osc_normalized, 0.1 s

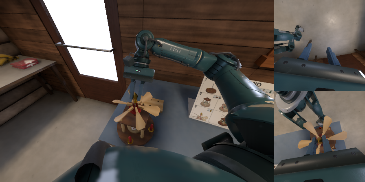R 350 -111 273, -39 31 -87, 60 80 1, 21. L 327 469 285, 0 -1 -100, 89 45 0, 51. Base. Head -20 43. Camera 107 -28 550, 68 -25 -69, -34 -94 0

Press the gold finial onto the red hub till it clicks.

[0.000, 0.000, 0.000, 0.000, 0.000, 0.000, 0.80, 0.000, 0.000, 0.000, 0.000, 0.000, 0.000, 0.08, 0.000, 0.000, 0.000, 0.000, 0.000]
